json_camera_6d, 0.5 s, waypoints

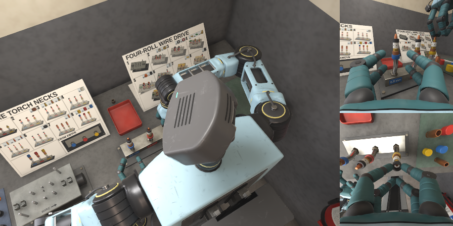R 0 31 1001, 3 50 86, 91 -37 19, 14, tips 18 -13 130, 19 17 130, -19 4 131, -19 -7 131. L -152 192 1001, -11 -95 30, 99 -11 4, 42, tips 19 29 131, 19 -30 132, -19 -29 131, -19 29 131. Base. Camera 1079, -2 -50 -86
{"right": {"position": [0.000, 0.031, 1.001], "rotation": [-0.420, -0.779, 0.466, 0.907, -0.375, 0.191], "gripper": 0.014, "thumb": [0.018, -0.013, 0.130], "index": [0.019, 0.017, 0.130], "middle": [-0.019, 0.004, 0.131], "ring": [-0.019, -0.007, 0.131]}, "left": {"position": [-0.152, 0.192, 1.001], "rotation": [0.003, -0.302, -0.953, 0.994, -0.107, 0.037], "gripper": 0.042, "thumb": [0.019, 0.029, 0.131], "index": [0.019, -0.030, 0.132], "middle": [-0.019, -0.029, 0.131], "ring": [-0.019, 0.029, 0.131]}, "base": [0.000, 0.000, 0.000]}

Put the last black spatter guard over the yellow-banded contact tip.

{"right": {"position": [0.000, 0.031, 1.002], "rotation": [-0.430, -0.774, 0.465, 0.902, -0.382, 0.199], "gripper": 0.001, "thumb": [0.018, -0.006, 0.128], "index": [0.019, 0.002, 0.125], "middle": [-0.019, -0.010, 0.124], "ring": [-0.019, 0.008, 0.124]}, "left": {"position": [-0.153, 0.192, 1.001], "rotation": [0.003, -0.302, -0.953, 0.994, -0.107, 0.037], "gripper": 0.042, "thumb": [0.019, 0.029, 0.131], "index": [0.019, -0.029, 0.131], "middle": [-0.019, -0.028, 0.131], "ring": [-0.019, 0.029, 0.131]}, "base": [0.000, 0.000, 0.000]}
